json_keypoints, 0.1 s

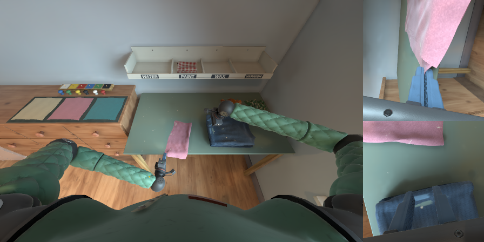R 648 -195 943, 24 25 -94, 96 5 26, 30. L 481 120 771, 95 -10 -28, -27 10 -96, 2. Base. Head 0 52. Camera 137 -1 1621, 61 0 -79, 0 -100 0
{"right": {"points": [618.4, -224.5, 1055.2, 623.7, -196.1, 936.2, 671.6, -193.5, 949.3]}, "left": {"points": [366.6, 132.1, 804.8, 478.2, 121.4, 760.7, 484.2, 119.3, 781.5]}, "base": [0.0, 0.0, 0.000], "head": [0.000, 0.906]}

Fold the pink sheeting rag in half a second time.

{"right": {"points": [618.4, -224.4, 1055.3, 623.7, -196.1, 936.2, 671.5, -193.5, 949.3]}, "left": {"points": [366.9, 132.2, 807.4, 478.4, 121.4, 763.1, 484.0, 119.5, 782.2]}}
